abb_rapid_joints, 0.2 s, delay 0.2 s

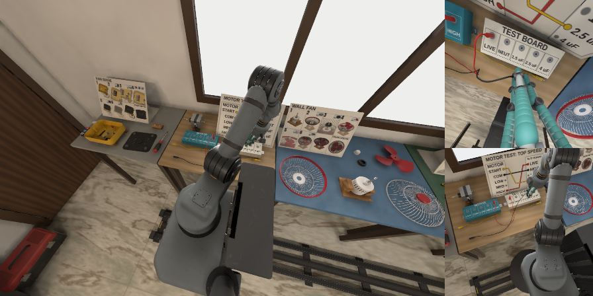R joints 109 6 42 109 10 41 -116, -76 -483 124, 21 -2 -98, -44 -89 -8, 15. Torso joints 853. Base. Head -77 54. Camera -43 97 857, 13 -57 -81, -98 -22 0
MoveAbsJ [108.5,5.9,41.9,109.2,10.0,40.5,-115.5], vmax, fine, tool0;
g_MoveTo 14.7;
Set_torso [852.5];
Set_base [0.0,0.0,0.0];
Set_head [-77.3,54.4];

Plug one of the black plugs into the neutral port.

MoveAbsJ [102.8,15.0,50.1,95.4,12.0,57.3,-125.7], vmax, fine, tool0;
g_MoveTo 0.0;
Set_torso [853.5];
Set_base [-0.1,0.0,0.0];
